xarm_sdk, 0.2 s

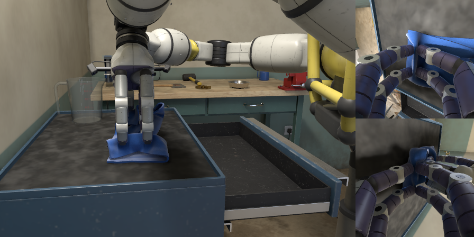R 670 25 1039, -27 79 -55, -17 52 83, 2, tips 30 -14 233, 29 13 234, -29 12 233, -29 -11 233. L 629 219 1008, -15 49 -86, 28 -81 -51, 3, tips 30 16 233, 29 -13 233, -29 -14 233, -29 14 232. Camera 404 945 1242, 16 -96 -24, -99 -16 0
right.set_servo_cartesian([670.3, 24.7, 1038.8, 123.4, -0.1, -161.4])
right.set_gripper_position(8)
right.move_thumb(29.5, -14.3, 232.9)
right.move_index(29.5, 13.3, 233.6)
right.move_middle(-29.5, 12.2, 232.7)
right.move_ring(-29.5, -10.9, 233.0)
left.set_servo_cartesian([628.6, 218.5, 1008.0, -149.1, -0.7, 18.4])
left.set_gripper_position(12)
left.move_thumb(29.6, 15.7, 233.1)
left.move_index(29.5, -12.8, 232.8)
left.move_middle(-29.5, -14.3, 232.9)
left.move_ring(-29.5, 13.7, 232.3)

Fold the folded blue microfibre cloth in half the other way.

right.set_servo_cartesian([670.4, 25.2, 1038.0, 122.8, -0.1, -161.5])
right.set_gripper_position(0)
right.move_thumb(29.5, -6.4, 229.6)
right.move_index(29.5, -0.9, 227.5)
right.move_middle(-29.5, 0.3, 227.5)
right.move_ring(-29.5, 0.2, 227.4)
left.set_servo_cartesian([630.1, 220.0, 1000.1, -148.2, 0.0, 18.6])
left.set_gripper_position(0)
left.move_thumb(29.4, 7.6, 230.1)
left.move_index(29.5, -1.2, 228.1)
left.move_middle(-29.5, -1.3, 227.7)
left.move_ring(-29.5, 2.7, 228.4)
